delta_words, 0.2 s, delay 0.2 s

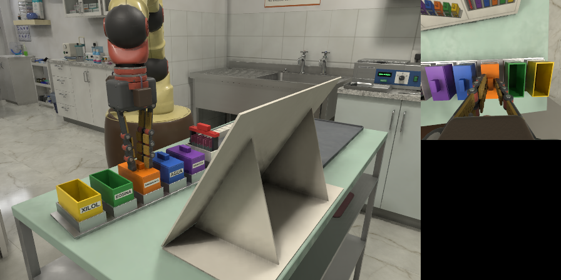R -160 267 642, 1 100 -1, -69 0 -73, 23. Base. Camera 1226, 0 32 95, 100 0 0

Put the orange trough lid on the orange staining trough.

R up 5 away 1 tipaway 0 open 1 B500500500
